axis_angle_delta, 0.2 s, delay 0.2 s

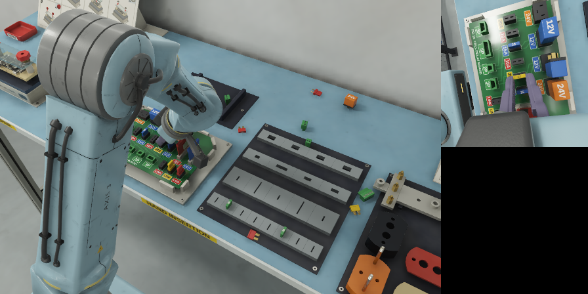R 446 141 52, 0 58 -81, 100 0 1, 18. Camera 12 -327 703, 55 39 -74, 53 -84 -5

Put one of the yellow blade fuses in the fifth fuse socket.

position: -0.1 0.1 -0.4; rotation: -0.77 0.62 -0.14 0.1; gripper: 0.0
